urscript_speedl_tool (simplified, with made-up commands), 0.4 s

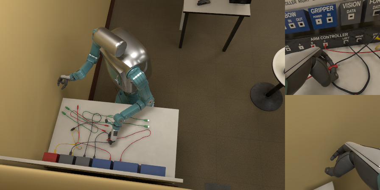R -745 1590 741, -55 58 -61, -74 0 67, 17, tips 15 24 125, 15 70 125, 7 43 74. L -353 1762 329, -54 83 -17, -18 8 98, 0, tips 18 -36 106, 19 -57 108, 6 -45 63. Base. Camera 1781, -4 92 38, 100 4 0

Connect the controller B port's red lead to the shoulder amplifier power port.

right: speedl(in_tool([0.000, 0.000, 0.000, 0.00, 0.00, 0.00]), a=5)
right: rq_move(210)
right: set_thumb([0.000, 0.000, 0.000])
right: set_index([0.000, 0.000, 0.000])
right: set_middle([0.000, 0.000, 0.000])
left: speedl(in_tool([0.028, -0.004, -0.043, 0.00, 0.00, 0.00]), a=5)
left: rq_move(255)
left: set_thumb([-0.003, 0.023, 0.016])
left: set_index([-0.004, -0.019, 0.017])
left: set_middle([0.000, -0.001, -0.002])
set_base([0.000, 0.000, 0.000])
